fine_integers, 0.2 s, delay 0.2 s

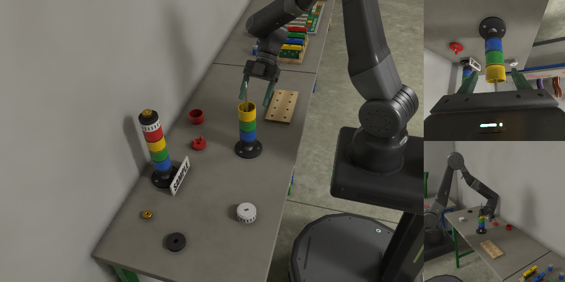R 458 -62 189, 14 69 -71, -98 19 0, 76. Base. Camera 200 856 911, 31 -66 -69, -94 -33 -10
45775,-6210,18918,-15683,19027,6351,7646,0,0,0

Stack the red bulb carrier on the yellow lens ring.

45651,-6629,18960,-15713,19050,6368,7646,9,16,-1
